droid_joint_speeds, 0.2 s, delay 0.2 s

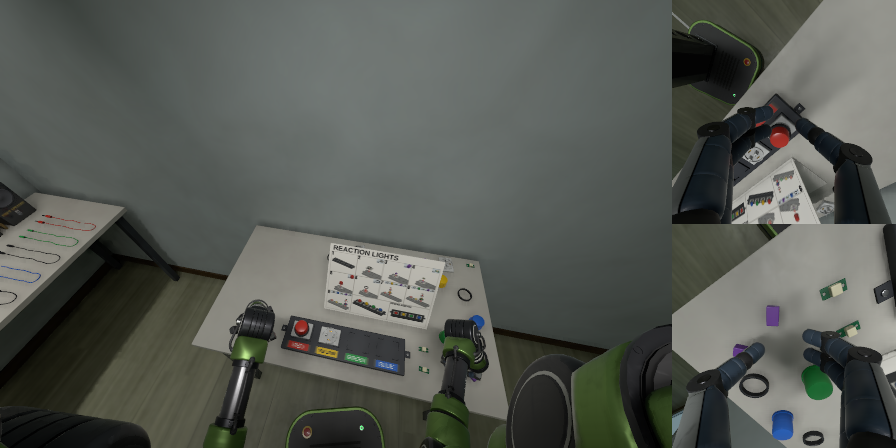R joints 33 -13 93 -39 -87 -78, 274 -424 68, 1 1 -100, 64 77 2, 41, tips 0 -30 146, 12 28 146, -12 29 146. L joints -10 -19 116 -23 -64 -143, 400 205 179, 0 0 -100, 92 40 0, 25, tips 0 21 145, 12 -20 147, -12 -21 147. Torso joints 841. Base. Camera 109 -4 1024, 66 -4 -75, -6 -100 0

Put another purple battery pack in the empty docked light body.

[0.12, 0.18, -0.45, 0.02, 0.16, 0.21, 0.67, 0.000, 0.000, 0.000, 0.000, 0.000, 0.000, 0.000, 0.000, 0.000, 0.01, 0.00, 0.00, 0.01, 0.00, -0.01, 0.81, 0.000, 0.000, 0.000, 0.000, 0.000, 0.000, 0.000, 0.000, 0.000, 0.000, 0.000, 0.000, 0.00]
